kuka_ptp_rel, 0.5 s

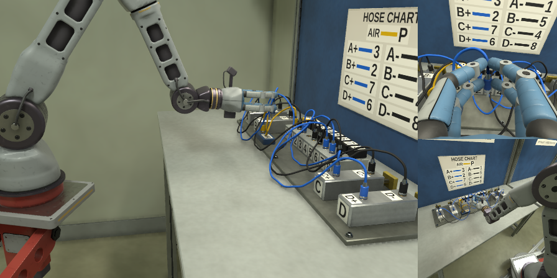R joints 60 28 130 10 -63 79, 603 -594 166, 35 -93 -8, -93 -36 13, 0, tips 19 -7 147, 18 9 147, -18 12 146, -18 -12 146. Torso joints 330. Base. Camera -469 -620 402, 93 18 -32, 19 -98 0

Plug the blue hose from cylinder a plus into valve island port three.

PTP_REL {A1 0.67, A2 10.52, A3 -11.77, A4 -0.51, A5 -2.06, A6 2.89}
